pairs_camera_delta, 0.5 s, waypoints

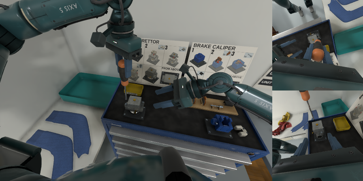R 89 32 465, -81 27 51, 21 -68 70, 66. L -41 -66 395, -2 71 70, -71 -50 50, 29. Base. Head 15 44. Camera 474, 0 -72 -70

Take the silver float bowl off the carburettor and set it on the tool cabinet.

R: position x=+0 y=+1 z=+0 | L: position x=-2 y=+13 z=+11 rotation rx=+0.4 ry=-13.1 rz=-13.3 grip=-29 | base forward=+0 left=+0 turn_left=+0.0
